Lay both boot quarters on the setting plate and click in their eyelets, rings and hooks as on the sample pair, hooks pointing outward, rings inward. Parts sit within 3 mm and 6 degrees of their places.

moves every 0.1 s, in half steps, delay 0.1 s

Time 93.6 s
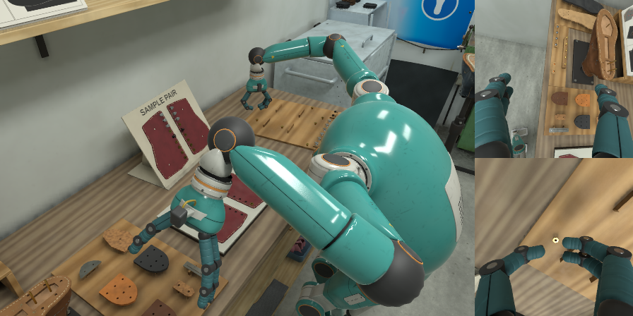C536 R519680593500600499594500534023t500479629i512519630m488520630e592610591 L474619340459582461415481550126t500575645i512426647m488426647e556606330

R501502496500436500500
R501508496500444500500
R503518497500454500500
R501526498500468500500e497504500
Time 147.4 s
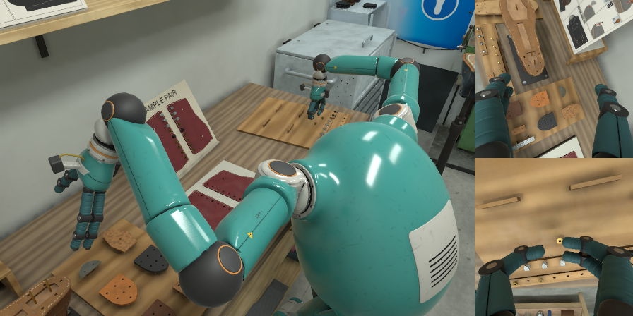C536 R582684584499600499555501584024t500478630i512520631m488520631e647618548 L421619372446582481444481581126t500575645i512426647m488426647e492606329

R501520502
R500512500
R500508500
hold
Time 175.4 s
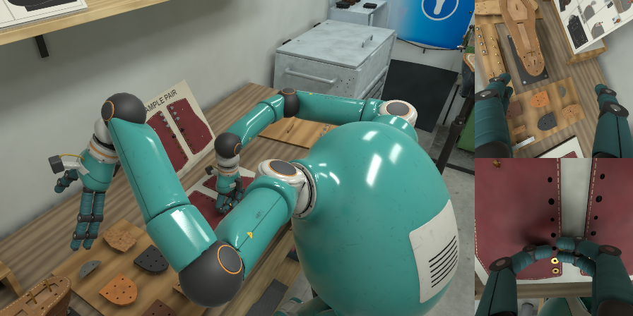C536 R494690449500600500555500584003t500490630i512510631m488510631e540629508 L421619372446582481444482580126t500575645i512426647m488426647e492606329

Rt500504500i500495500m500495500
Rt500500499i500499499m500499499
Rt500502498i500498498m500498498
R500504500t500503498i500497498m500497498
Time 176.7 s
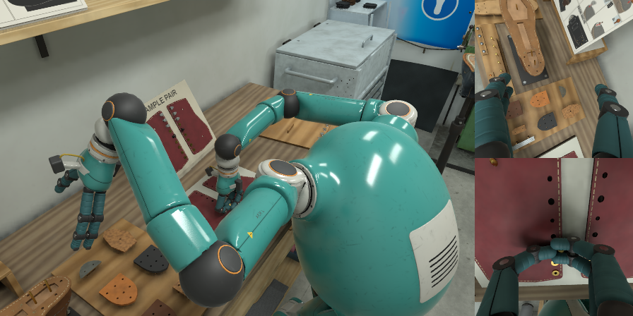C536 R494691449500600500555501584000t500495628i512504629m488504629e540629508 L421619372446582481444482581126t500575645i512426647m488426647e492606329

R500494500
R500490500m500499500
hold
hold
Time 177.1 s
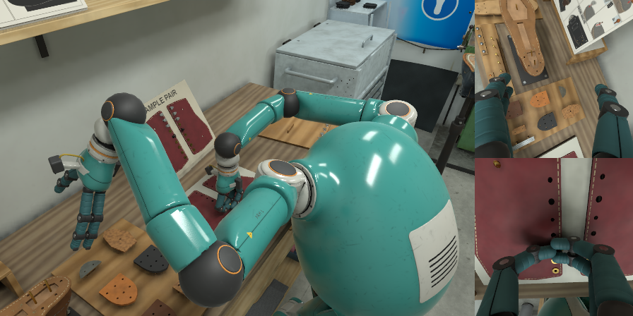C536 R494689449500600500555500584000t500494628i512504629m488504630e540629508 L421619372446582481444482580126t500575645i512426647m488426647e492606329

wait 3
R500498500t500500499i500500499m500499500
Rt500496500i500505500m500505500
Rt500491501i500510501m500510501
Rt500489502i500511502m500512501
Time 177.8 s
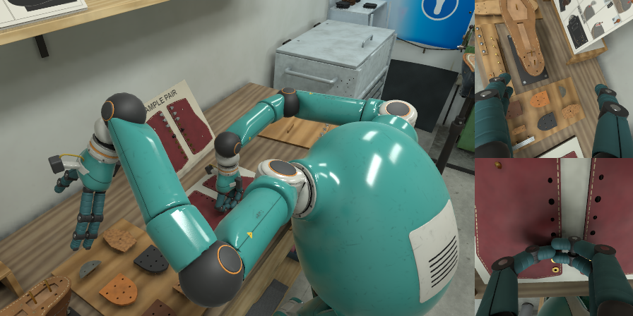C536 R494689449500600500555500584000t500492628i512506629m488506630e540628508 L421619372446582481444481580126t500575645i512426647m488426647e492606329

Rt500492501i500508501
Rm500504500
hold
hold
hold
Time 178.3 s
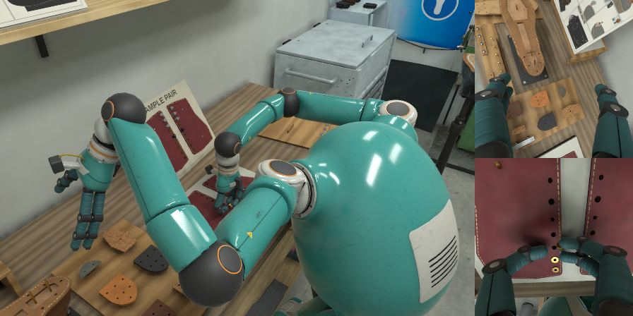C536 R494689449500600500555500584016t500483629i512516630m488516630e540628508 L421619372446582481444482580126t500575645i512426647m488426647e492606329

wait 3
R500498500
R500494500t500499500i500501500m500501500
R500488500
R500486500t500496500i500504500m500504500
R500484500t500494500i500507500m500507500
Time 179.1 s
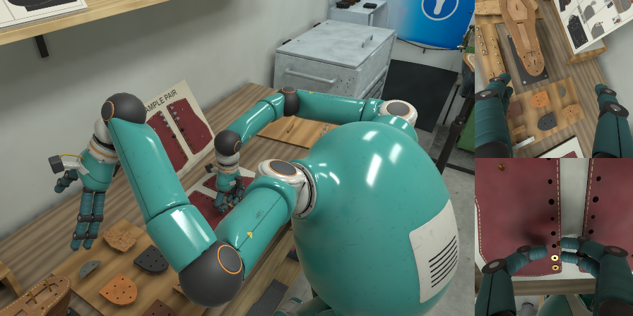C536 R494687449500600500555500584017t500482629i512517631m488516630e540628508 L421619372446582481444482580126t500575645i512426647m488426647e492606329

R500482500t500497500i500504500m500504500
R500486500t500491501i500509500m500509500
R500492500
hold
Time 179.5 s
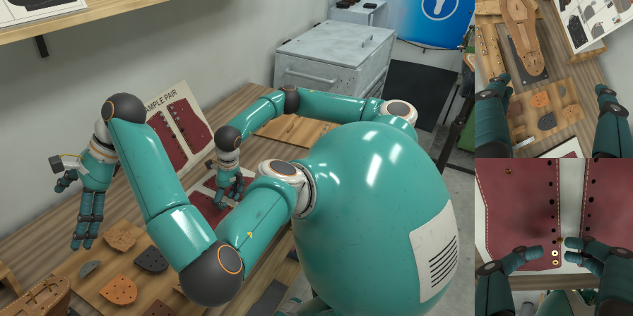C536 R494684449500600500555501584035t500473630i512526631m488525631e540626508 L421619372446582481444482580126t500575645i512426647m488426647e492606329

Rt500498500
Rt500500499
Rt500500499
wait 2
R500490500
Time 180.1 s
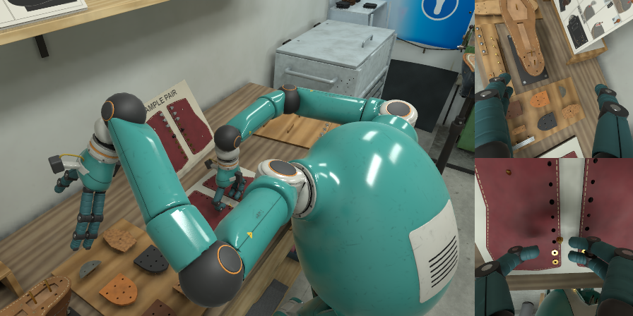C536 R494684449500600500555500584040t500471629i512528631m488528631e540625508 L421619372446582481444482580126t500575645i512426647m488426647e492606329

R500482500t500505500i500496500m500496500
R502482501500492500500i500495500m500495500
R502486501500482500500i500495500m500495500
R504490501500466500500t500503500i500495500m500495500
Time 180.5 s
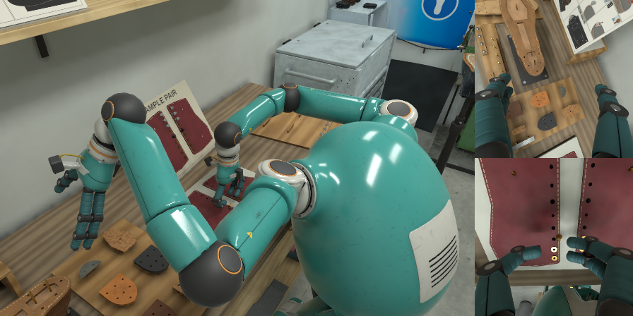C536 R494680449500600500550500587031t500475629i512524631m488524631e540624508 L421619372446582481444482580126t500575645i512426647m488426647e492606329

R508494502500452500500i500495500m500495500
R509498505500442500500t500502500
R509500505500434500500t500503500m500498500
R510500503500432500500t500499500
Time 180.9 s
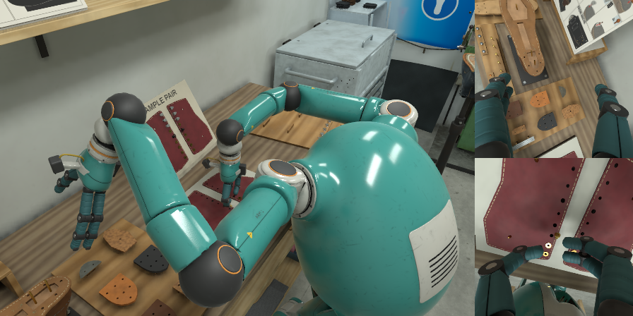C536 R496680450500600500516500599025t500477629i512520631m488519630e541623509 L421619372446582481444482580126t500575645i512426647m488426647e492606329

R510500503500432500500t500502499i500497499m500497499
R510500503500432500500t500500499i500499500m500499500
R512500503500432500500t500503499i500498499m500498499
R512500503500432500500t500501501i500501501m500501501
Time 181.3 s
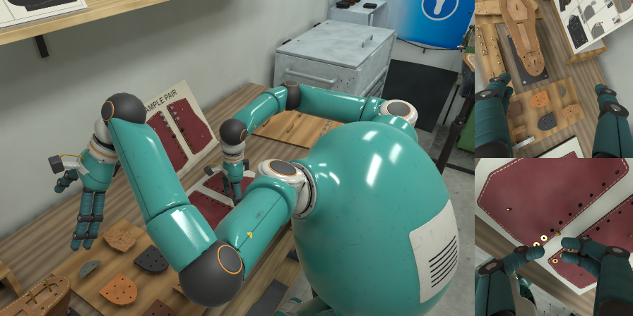C536 R498680451500600499465500594022t500479629i512518630m488518630e542624511 L421619372446582481444481580126t500575645i512426647m488426647e492606329

R510500503500434500500t500501501
R508500502500442500500
R506502502500452500500i500501500m500501500
R504512501500468500500
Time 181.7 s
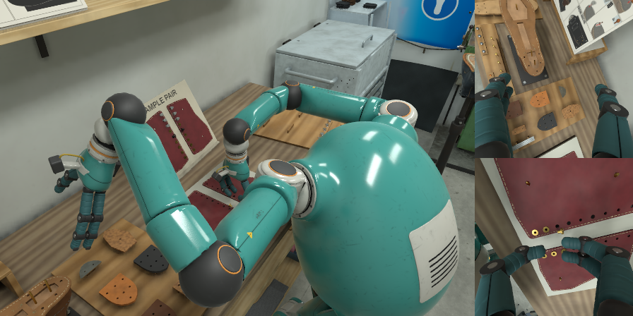C536 R500680452500600499427500568022t500480629i512518631m488518631e543624513 L421619372446582481444481580126t500575645i512426647m488426647e492606329

R504520501501482498500
R502522501501490498500
R500518500
R500512500
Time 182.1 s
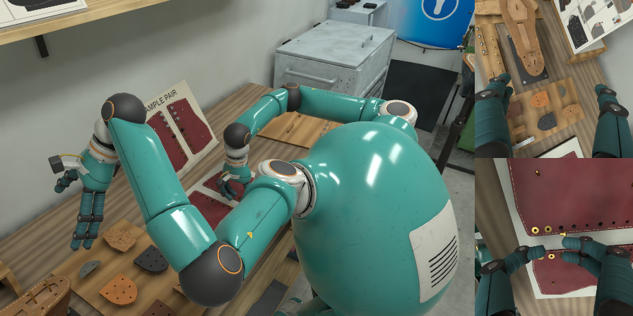C536 R500684452501600500419501558022t500480629i512519631m488519631e543626513 L421619372446582481444482580126t500575645i512426647m488426647e492606329

R500508500
hold
hold
hold
R500508500
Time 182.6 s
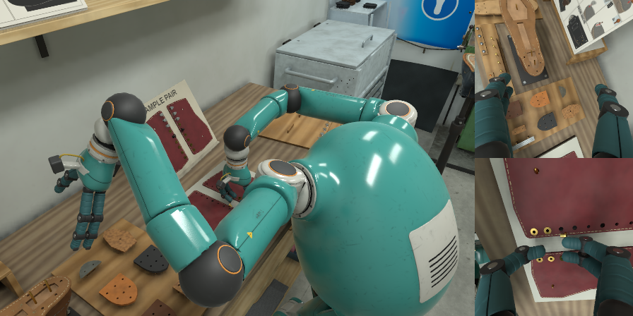C536 R500685452501600500419501558022t500480629i512519631m488519631e543627513 L421619372446582481444482580126t500575645i512426647m488426647e492606329

R498516499
R498516499
R500510500
hold
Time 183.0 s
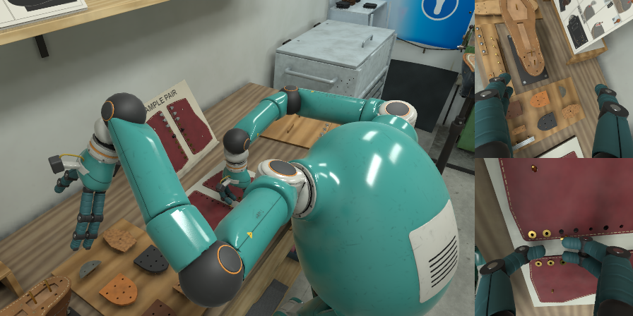C536 R500688452501600500419501558022t500480629i512519630m488519631e543629513 L421619372446582481444482580126t500575645i512426647m488426647e492606329

R502502499
R505500497
R505500497
R503500497i500500501
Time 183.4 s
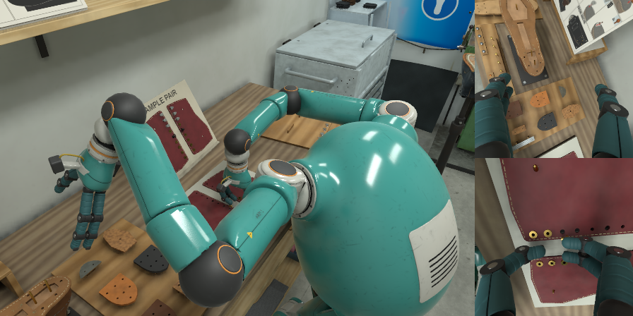C536 R501688451500600500419501558022t500480629i512519630m488519631e543629513 L421619372446582481444482580126t500575645i512426647m488426647e492606329

R503500497
R505500497
hold
R502500499
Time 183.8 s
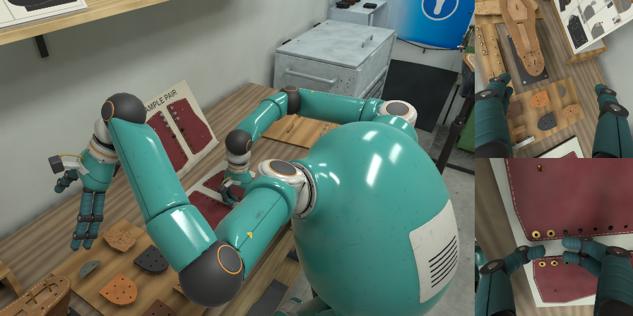C536 R502688451501600500419501558022t500480630i512519631m488519631e543629513 L421619372446582481444482580126t500575645i512426647m488426647e492606329

R503500497
R506500495
R505502497
R502502499
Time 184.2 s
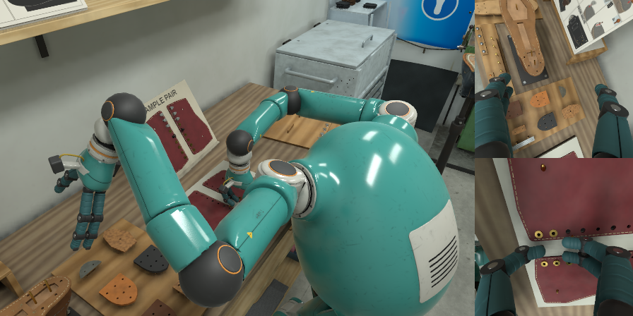C536 R502688450501600500419501558022t500480630i512519631m488519631e543629513 L421619372446582481444481580126t500575645i512426647m488426647e492606329

R502502499
R503502497
R503504497
hold
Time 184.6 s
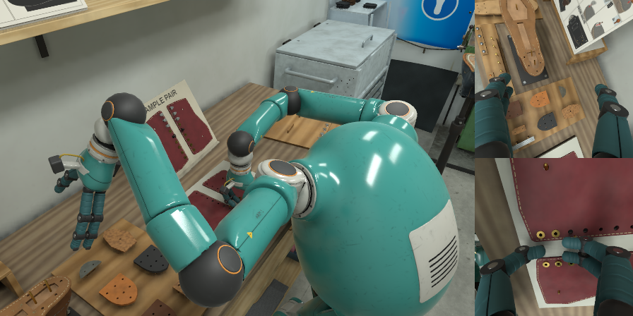C536 R503688450501600500419501558022t500480630i512519631m488519631e543629513 L421619372446582481444482580126t500575645i512426647m488426647e492606329

R500500500
R500496500
R500492500
R499488502
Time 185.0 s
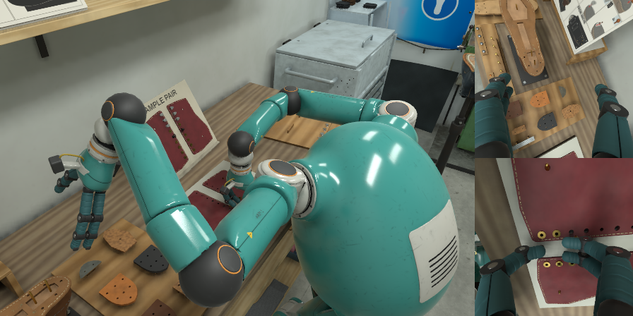C536 R503688450501600500419501558022t500480630i512519631m488519631e543629513 L421619372446582481444482580126t500575645i512426647m488426647e492606329

R499484502
R500486500
R501490498
R500494500
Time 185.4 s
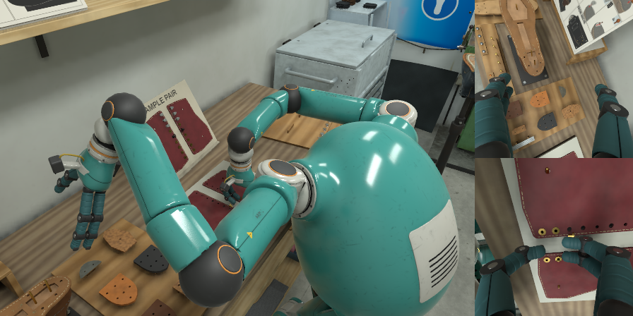C536 R503685450501600500419501558022t500480630i512519631m488519631e543627513 L421619372446582481444482580126t500575645i512426647m488426647e492606329

R500498500
hold
hold
R494502505500494500500
R490502512500486500500
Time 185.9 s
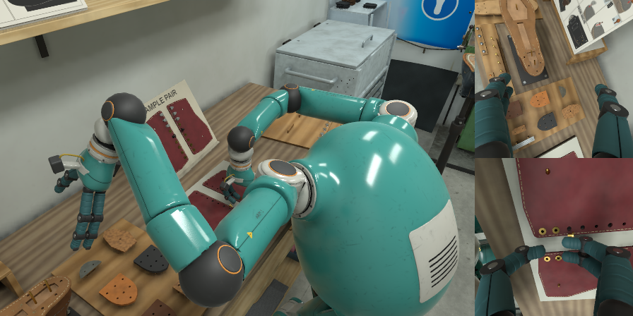C536 R503685450501600500419501558022t500480630i512519631m488519631e543627513 L421619372446582481444482580126t500575645i512426647m488426647e492606329

R490504514500486500500
R492504512500488500500
R494504507500490500500
R497504503
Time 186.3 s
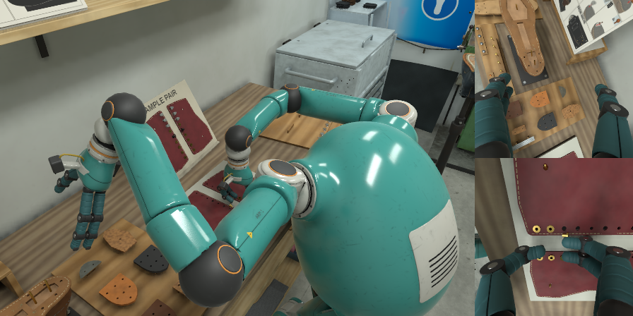C536 R501685452501600500413501550022t500480630i512519631m488519631e543627513 L421619372446582481444482581126t500575645i512426647m488426647e492606329

R498502501
hold
hold
hold
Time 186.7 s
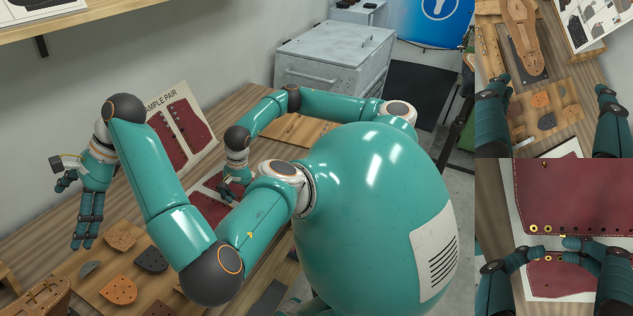C536 R501686453501600500412501548022t500480630i512519631m488519631e543627514 L421619372446582481444482580126t500575645i512426647m488426647e492606329

hold
R500506500
R499512502
R501514502
R500510500
hold
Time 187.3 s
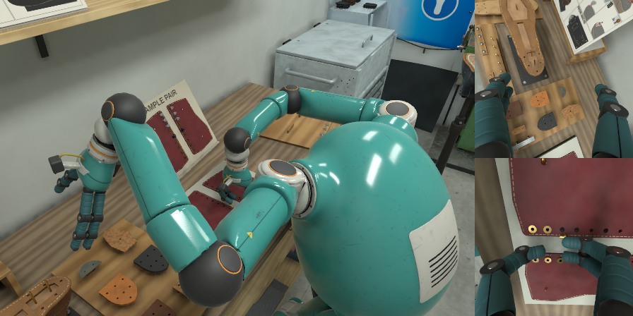C536 R501688453501600500412501548022t500480630i512519631m488519631e543629514 L421619372446582481444482580126t500575645i512426647m488426647e492606329

R502502499
R505502497
R505502497
R504500499
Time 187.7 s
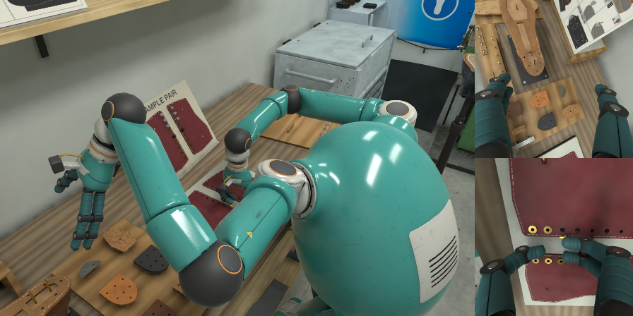C536 R501688453500600500412500548022t500480630i512519630m488519631e543629514 L421619372446582481444482580126t500575645i512426647m488426647e492606329

R504500499
R505500497
R505500497
R505502497
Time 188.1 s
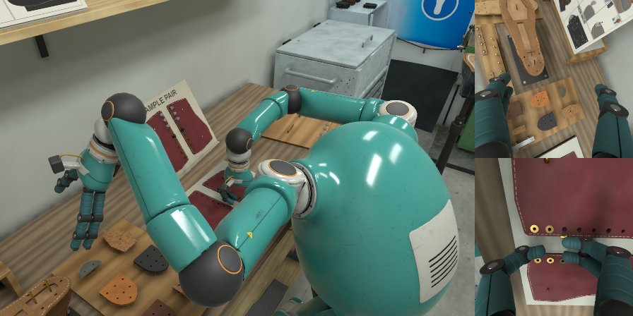C536 R502688452500600500413500548022t500480630i512519631m488519631e543629514 L421619372446582481444482581126t500575645i512426647m488426647e492606329

hold
R504504499
R505504497i500501501
hold
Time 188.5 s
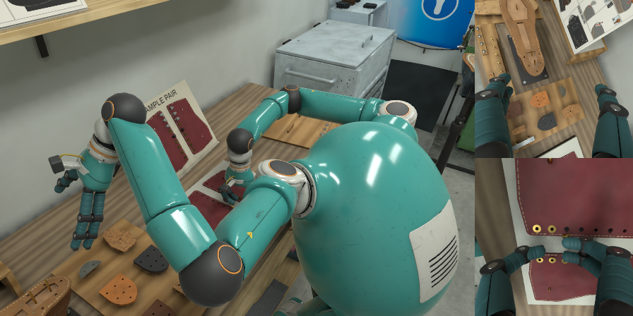C536 R503687452500600500412500548022t500480630i512519630m488519631e543628514 L421619372446582481444482580126t500575645i512426647m488426647e492606329

R502506499
R502506499500500500500i500502502
R502506499
R502504499
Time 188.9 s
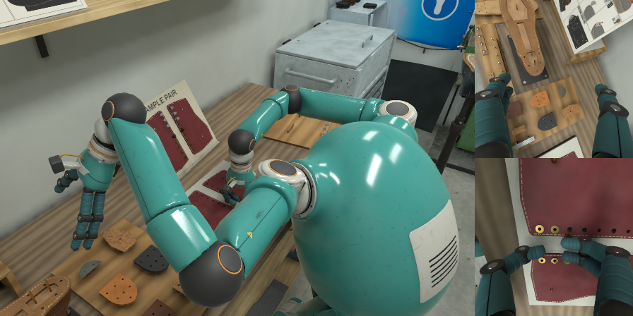C536 R503688451500600500412500548022t500480630i512518630m488519631e543629514 L421619372446582481444481580126t500575645i512426647m488426647e492606329

R504504499
hold
hold
hold
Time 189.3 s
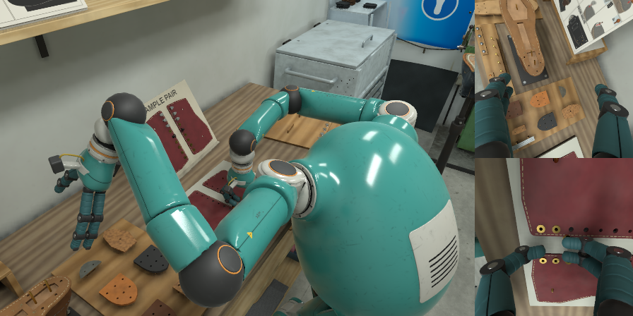C536 R504688451500600500412500548022t500480630i512519630m488519631e543629514 L421619372446582481444481580126t500575645i512426647m488426647e492606329

R500502500
R500500500
R500498500
R500494500
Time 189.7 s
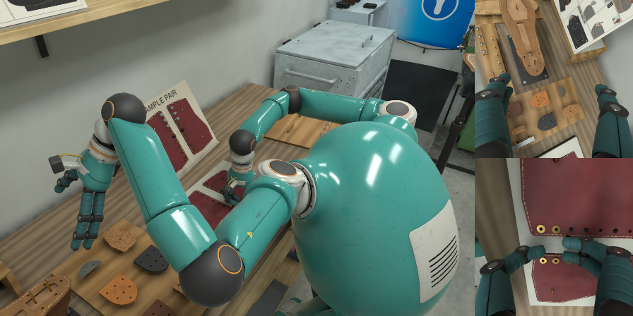C536 R504688451500600500412500548022t500480630i512519631m488519631e543629514 L421619372446582481444482580126t500575645i512426647m488426647e492606329

R500490500
R500486500
R500486500i500499499
R500488500
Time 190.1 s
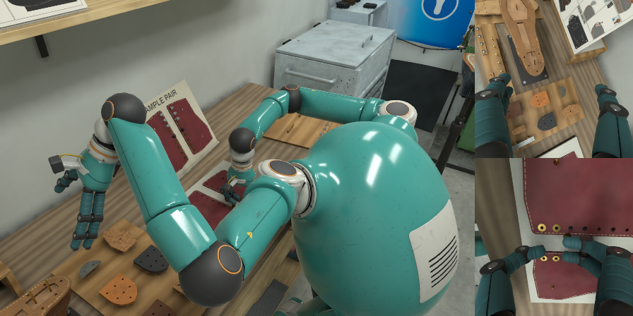C536 R504686451500600500412500548023t500480630i512520632m488519631e543628514 L421619372446582481444481580126t500575645i512426647m488426647e492606329

hold
R500498500
hold
hold
R500490500
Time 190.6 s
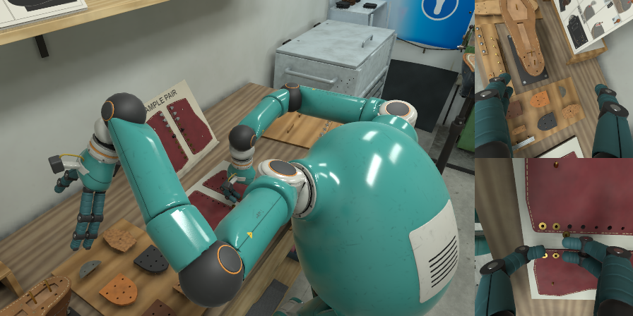C536 R504684451500600500412500548022t500480630i512519631m488519631e543627514 L421619372446582481444481580126t500575645i512426647m488426647e492606329

R500480500t500499500i500501500m500501500
R499478502500508500500
R498482501500518500500
R496490501500532500500
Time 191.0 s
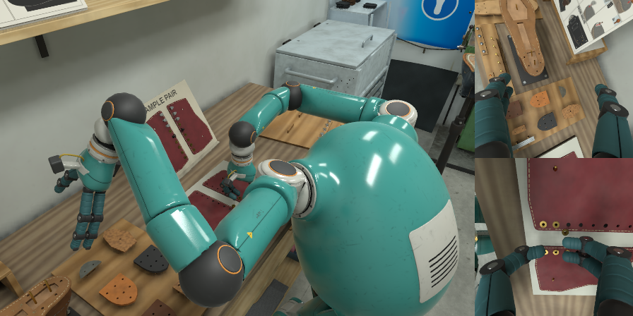C536 R504681451500600500414500550023t500479630i512520631m488520631e543625514 L421619372446582481444481580126t500575645i512426647m488426647e492606329

R494496500500544500500
R492498500500554500500
R492500500500560500500
R490500499500562500500
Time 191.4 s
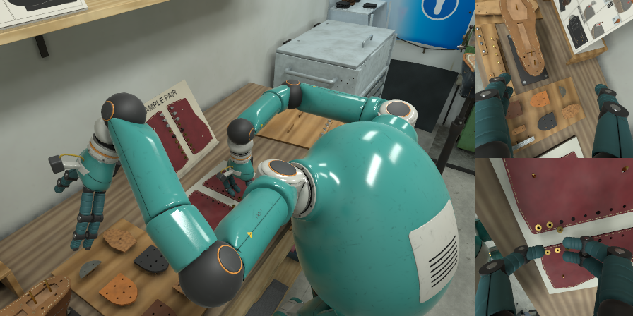C536 R503680451500600500433500574024t500479630i512520631m488520631e543624514 L421619372446582481444482580126t500575645i512426647m488426647e492606329

R489500501500562500500
R491500502500562500500
R491502502500562500500
R489502501500564500500
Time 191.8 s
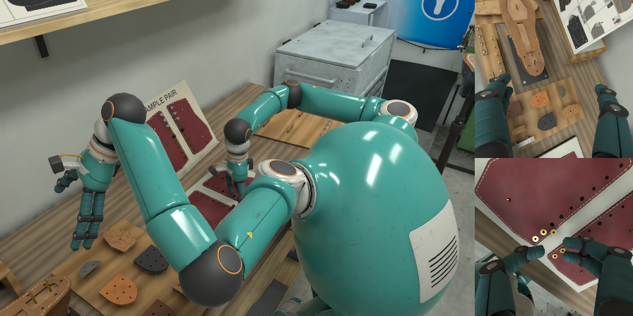C536 R501680451500600499474501597024t500479630i512520631m488520631e543623513 L421619372446582481444482580126t500575645i512426647m488426647e492606329

R489500501500564500500
R490500499500562500500
R490500499500560500500
R492500500500554500500
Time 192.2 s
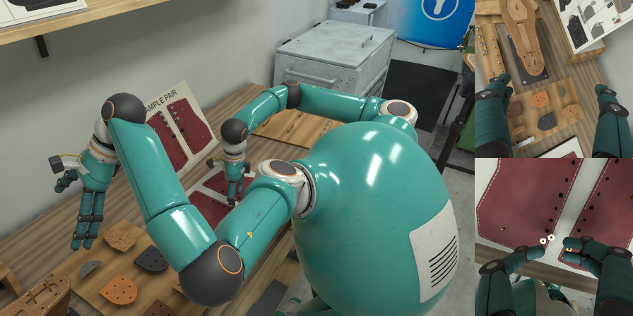C536 R498680451500600499527501596024t500479630i512520631m488520631e542623511 L421619372446582481444482580126t500575645i512426647m488426647e492606329

R494502500500544500500
R496512501500530500500
R496522499500518500500
R498522499500508500500
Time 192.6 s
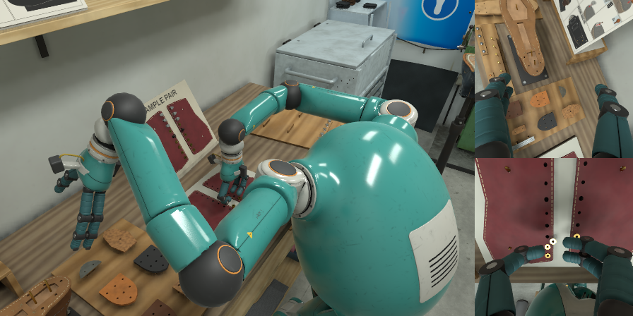C536 R497681451500600500552500585024t500479630i512520631m488520631e542623511 L421619372446582481444481580126t500575645i512426647m488426647e492606329

R500518500
R502512501
R500508500
hold
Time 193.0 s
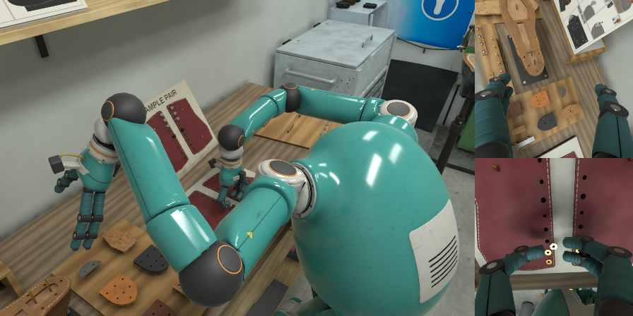C536 R497685451500600500555500583024t500479630i512520631m488520631e542626511 L421619372446582481444482580126t500575645i512426647m488426647e492606329

R500502500
hold
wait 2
R500506500t500501500i500499500m500499500
R500514500t500503499i500498499m500498499
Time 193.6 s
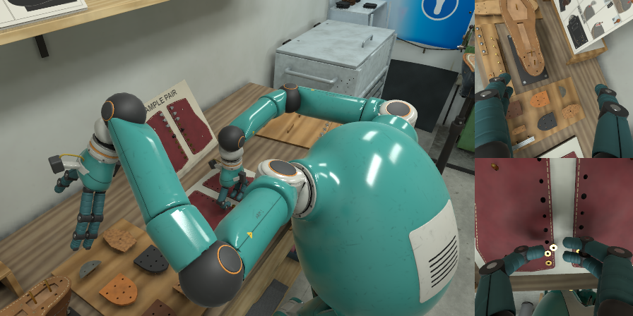C536 R496685451500600500555500583024t500479630i512520631m488520631e542626511 L421619372446582481444482580126t500575645i512426647m488426647e492606329

R502516501t500504500i500497500m500496500
R502512501t500501500i500499500m500499500
R500508500t500502499i500498499m500498499
R500506500t500499500i500499500m500499500
